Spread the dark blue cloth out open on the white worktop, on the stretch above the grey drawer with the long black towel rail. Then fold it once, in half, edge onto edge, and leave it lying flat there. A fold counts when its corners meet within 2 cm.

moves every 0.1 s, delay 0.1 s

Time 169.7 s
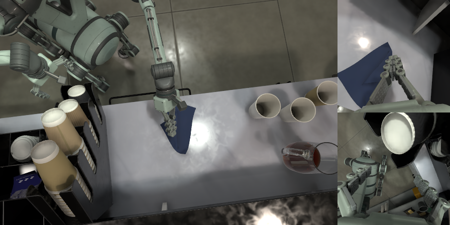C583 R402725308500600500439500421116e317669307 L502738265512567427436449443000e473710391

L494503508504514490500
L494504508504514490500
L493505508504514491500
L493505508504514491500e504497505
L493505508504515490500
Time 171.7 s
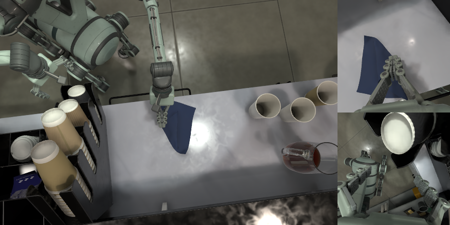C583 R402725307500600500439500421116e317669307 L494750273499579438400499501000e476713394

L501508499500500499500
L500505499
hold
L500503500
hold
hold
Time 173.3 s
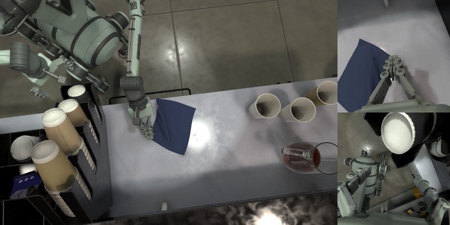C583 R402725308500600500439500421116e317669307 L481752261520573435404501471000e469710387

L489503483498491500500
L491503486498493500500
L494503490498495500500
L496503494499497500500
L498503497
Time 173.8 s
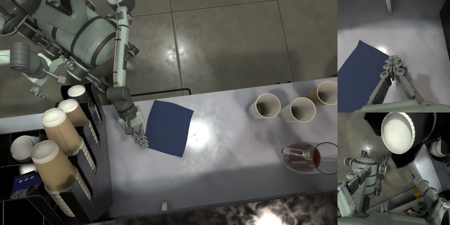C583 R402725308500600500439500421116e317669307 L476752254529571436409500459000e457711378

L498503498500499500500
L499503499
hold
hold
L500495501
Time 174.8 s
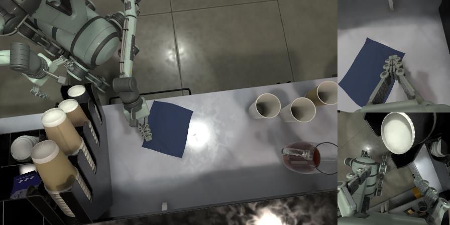C583 R402725308500600500439500421116e317669307 L481748263523575438406501466000e465706385

L520497539507512502500e530497532
L521497539507512502500e526500530
L520499539507512502500e523501527
L518503536507511502500
L513510526505508502500
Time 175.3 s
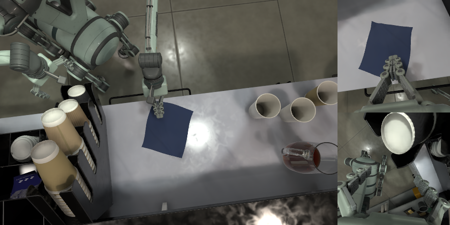C583 R402725308500600500439500421116e317669307 L492747285508582444401501488000e482705402

L508516515503505501500
L504515507
L500509503502500500500
L494505500501494501500
L486502498501489500500
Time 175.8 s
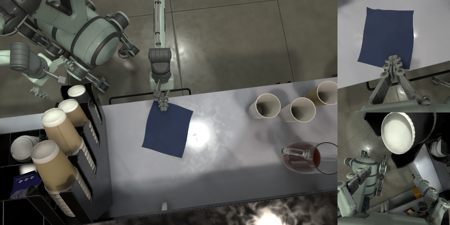C583 R402725308500600500439500421116e317669307 L495752291504585447400500493000e486709408

L482502496501486500500
L481502495500486500500
L482502496500487500500e491487493
L484502496500488500500e490487491
L488502497500491501500
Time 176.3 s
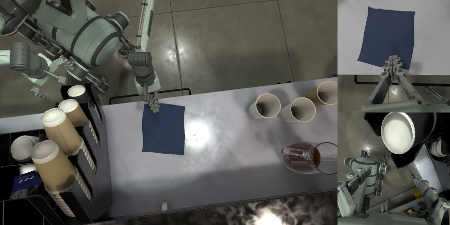C583 R402725308500600500439500421116e317669307 L486752289517584449405500469000e483703405

L493501498501494501500
L497494499501497500500
L503487497499500500526
L521486490495506499500
L538491481491512498500
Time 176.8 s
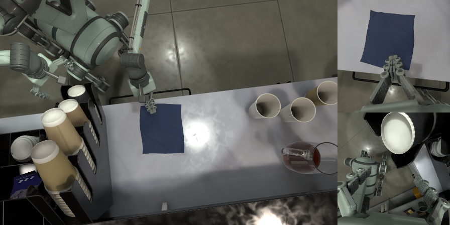C583 R402725308500600500439500421116e317669307 L485749287520584449407500463000e480700402

L545494478488514498500e508521501
L545494478487513497500
L541493480488512497500
L535495482490511497500
L524497488493507497500
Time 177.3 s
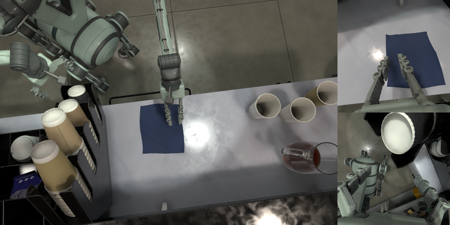C583 R402725308500600500439500421116e317669307 L508745276508571430401498487026e482711401

L514498493496504498500
L507498496
L502500498499500500500
hold
hold
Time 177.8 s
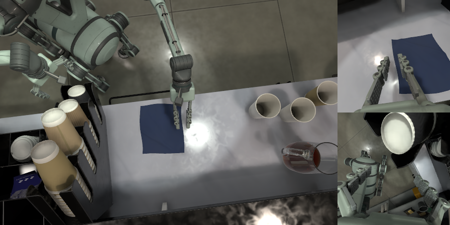C583 R402725308500600500439500421116e317669307 L514745273505567426400500493026e479716396

hold
L500510495499502500500
L499520491498503500500
L499521493498502500500
L500513498499501499500
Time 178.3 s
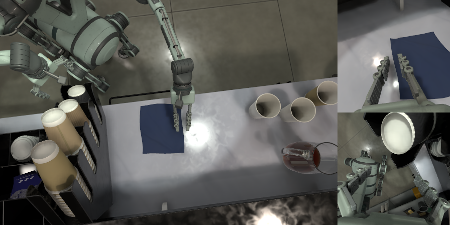C583 R402725307500600500439500421116e317669307 L513750271503566425400499496026e478719394

L501506500
L500504500
L500504500
hold
L500504500501500500474
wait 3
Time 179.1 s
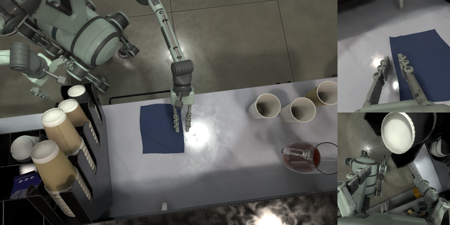C583 R402725308500600500439500421116e317669307 L513752270503565424400500496026e478721395

hold
hold
hold
hold
L500503500
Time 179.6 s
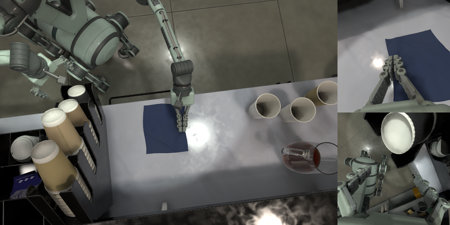C583 R402725308500600500439500421116e317669307 L513753270503565424400500496002e478721395

hold
hold
L496488500501500498500
L491474499502500495500
L485468499502500494500e499474503
L480471499502500494500e500475505
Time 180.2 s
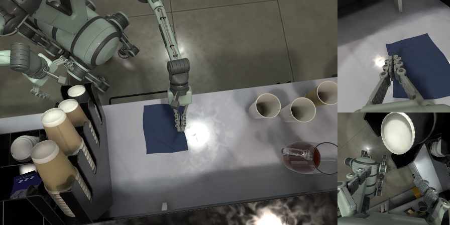C583 R402725308500600500439500421116e317669307 L511745270507566425400505496002e478718395

L477476499502500494500
L472481498501500494500
L468490498501500494500
L467496499502500494500
L467504499502500494500
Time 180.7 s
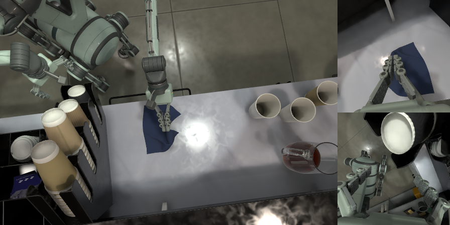C583 R402725308500600500439500421116e317669307 L495735269515567427402518496002e478706398

L469512498502500494500e495490500
L473520498502500494500e494492497
L478524499502500494500
L484525499501501494500
L490523500501501495500
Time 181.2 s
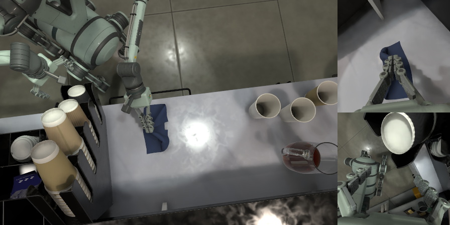C583 R402725308500600500439500421116e317669307 L481744268524567429405530496002e476702396

L494517500501500497500
L497509500501500498500
L499504500501500499500
L500502500
hold
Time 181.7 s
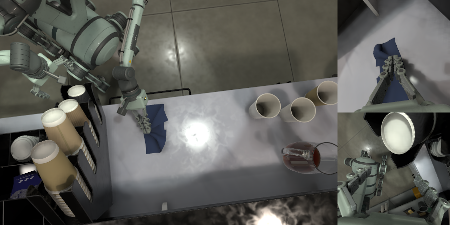C583 R402725308500600500439500421116e317669307 L478751268527567430406534497002e475703395

hold
hold
L500500500500500500513
hold
hold
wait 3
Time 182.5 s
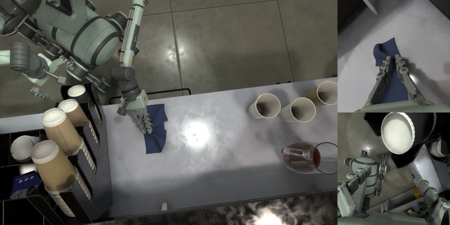C583 R402725308500600500439500421116e317669307 L478751268527567430406534497015e475704395

L498500500500500503500
L495500499501499509500
L493501499502499512500
L493501499502500513500
L495493500502500512500
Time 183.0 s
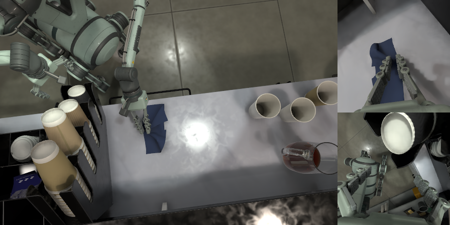C583 R402725308500600500439500421116e317669307 L476751268518571432402521496015e475706394

L500479501503499510500
L502474502504499507500e492488496
L502481502503500504500e494491498
L501490501
hold
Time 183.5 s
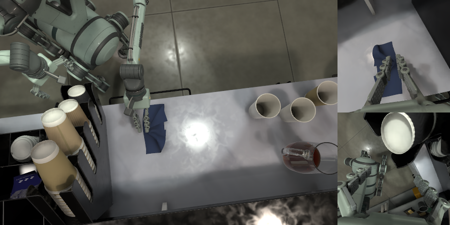C583 R402725308500600500439500421116e317669307 L476742269508576436400507496015e473704393

L500499499
hold
hold
hold
L506500501498494504518
L513500501496488508500
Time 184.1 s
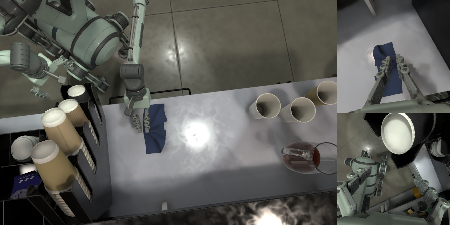C583 R402725308500600500439500421116e317669307 L476741269508576436400507496015e473704392

L516500501495486509500
L516501501494487509500
L515501501494487510500
L515501501495486510500
L515500501495486509500e504498505
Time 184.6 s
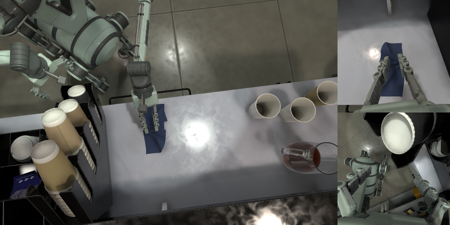C583 R402725308500600500439500421116e317669307 L484742269511572431405489472032e477706396

L515501501495487509500e504498506
L515500501495487509500
L515501501495487509500
L515501501494486509500
L514502501494487509500
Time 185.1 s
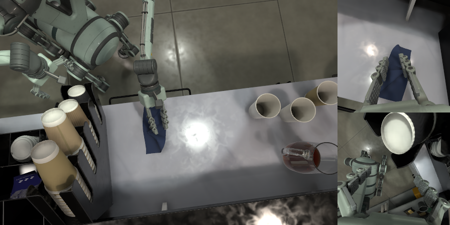C583 R402725308500600500439500421116e317669307 L493742270518567428419469451033e479706399

L511507499496488508500
L507513496497490506500
L500515494498495503500
L496514495
L495511497
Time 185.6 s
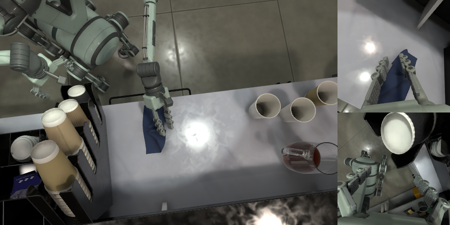C583 R402725308500600500439500421116e317669307 L497747268523564427435455439033e479709398

L497506498
L499502499
hold
hold
L500500500500500500468
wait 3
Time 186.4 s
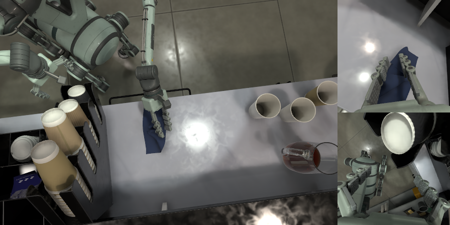C583 R402725308500600500439500421116e317669307 L496750267523564427434455439033e479710397

hold
hold
hold
hold
hold
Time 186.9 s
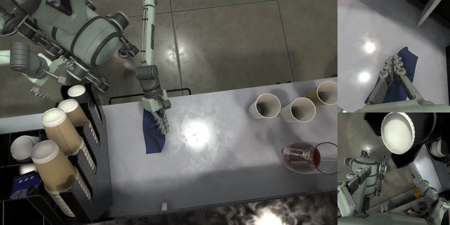C583 R402725308500600500439500421116e317669307 L496750267523564427434455439001e479710397

hold
hold
hold
L497488496499498501500e495492497
L493476492498497501500e490485492
L488475487499497500500
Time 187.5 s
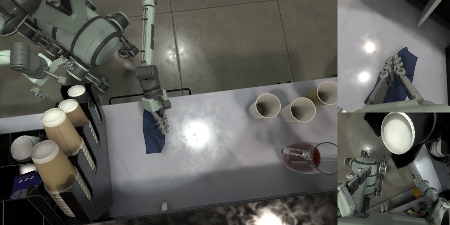C583 R402725308500600500439500421116e317669307 L495748267524564427435454439001e478709396

L484482482499498500500
L482491478498498500500
L481498477498497500500
L482508478498497500500
L484516481498497500500
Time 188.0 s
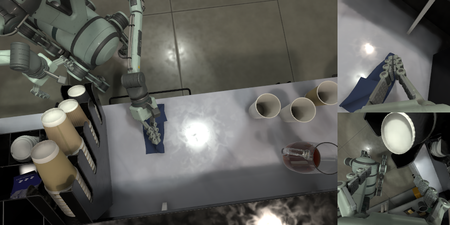C583 R402725308500600500439500421116e317669307 L487740257527562426439452437001e467707386

L489520487
L493519492499498500500
L497515496
L498509498499499500500
L500504499
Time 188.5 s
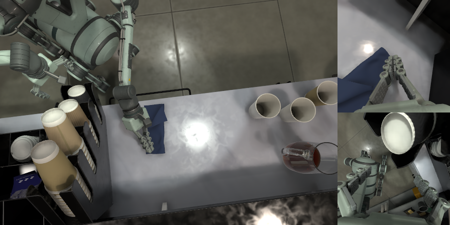C583 R402725307500600500439500421116e317669307 L481749250530561426441451436001e460712380

hold
hold
hold
L500500500500500500512
hold
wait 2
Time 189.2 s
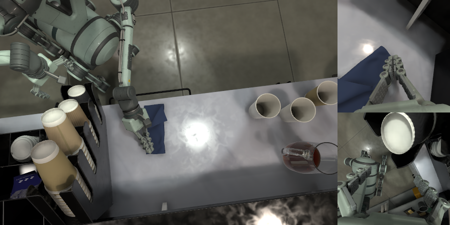C583 R402725308500600500439500421116e317669307 L481750250530560426442450436003e460713380

hold
hold
L497500497499500500500
L492500492498501499500e492499494
L489500488498502498500
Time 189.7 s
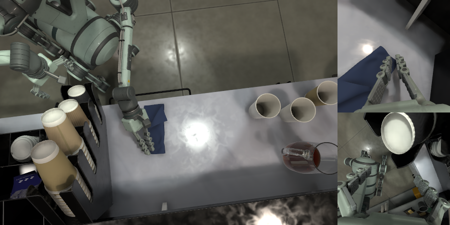C583 R402725308500600500439500421116e317669307 L480750249530560426442450436013e460713380

L488500487498502497500
L492495491
L498484498
L506479508500505499512
L515484519500512499500
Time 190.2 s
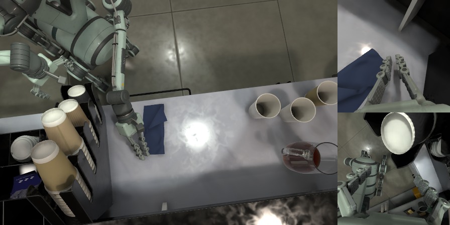C583 R402725308500600500439500421116e317669307 L476746245530557423438450439013e454713376

L520489526501517499500
L520489528501518499500e541502534
L519491528501519498500e534506530
L520495528501519498500e528511526
L521499527500519499500
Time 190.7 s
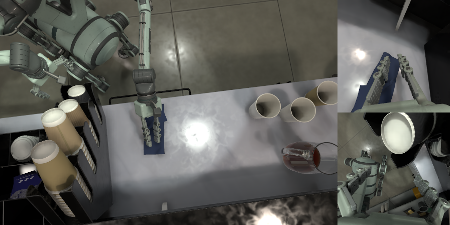C583 R402725308500600500439500421116e317669307 L487740259506558419420454461025e474712392

L521502527500519499500
L522505527501519498500
L522507527501519498500
L518511525501517499500
L513516521501515499500
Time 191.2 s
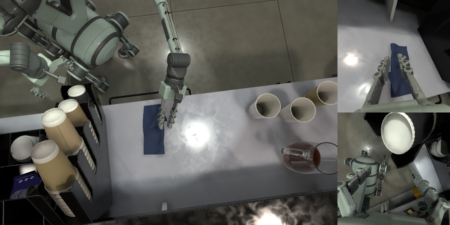C583 R402725308500600500439500421116e317669307 L498741274480559422410457491025e483721401

L505518515501511499500
L497518507
L495514502
L495510500
L497505500
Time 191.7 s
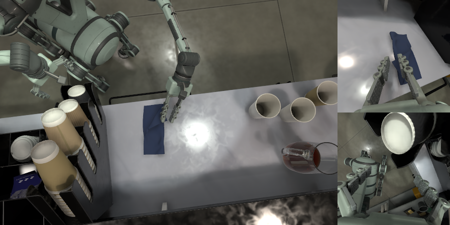C583 R402725308500600500439500421116e317669307 L499750279471560425409458502025e484727402

L500502500
Le500497501
hold
hold
hold
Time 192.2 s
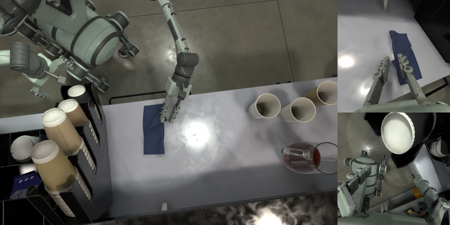C583 R402725308500600500439500421116e317669307 L499751279471560425409458502025e485727403

hold
L499502498
L497504496
hold
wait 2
L498504499500500500475
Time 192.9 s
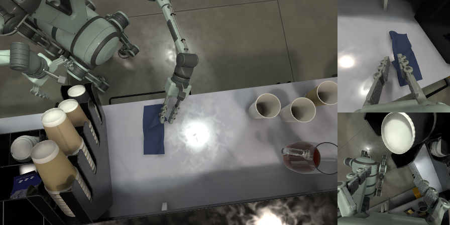C583 R402725308500600500439500421116e317669306 L498751278471559425409458501025e484727402

hold
hold
hold
hold
hold
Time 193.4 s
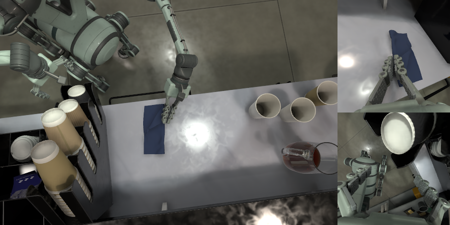C583 R402725307500600500439500421116e317669306 L498752278471560425409458501002e484727402

hold
hold
hold
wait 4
L498491501500506496500
L496482502499512491500
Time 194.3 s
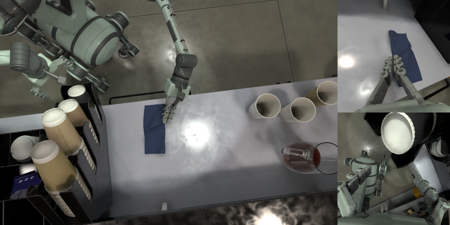C583 R402725308500600500439500421116e317669307 L498752278471560425409459503002e484727402

L493479503499514490500
L492482504499514490500
L489485505499514490500
L487488508499513490500
L486492509499513490500
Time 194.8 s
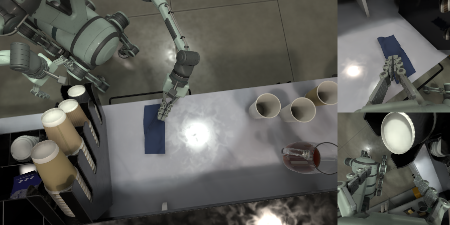C583 R402725308500600500439500421116e317669307 L493741281464565433407477528001e480720397

L485495510499514490500
L484499510499514490500
L485502510499514490500e503498506
L486507509499514490500e503497506
L487510508499514490500e502501503
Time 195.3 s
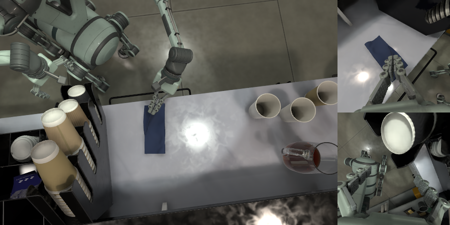C583 R402725308500600500439500421116e317669307 L485741286461571441415496552001e482718400

L489513507499514491500e500505501
L491515506499513491500e500505498
L493514504499512492500e499502498
L495513503499510493500e499503497
L498510501500507495500
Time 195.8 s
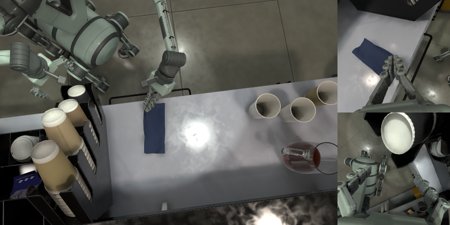C583 R402725308500600500439500421116e317669307 L480748289460576450431511571001e483720401

L499506501500504497500
L499502500
hold
hold
hold
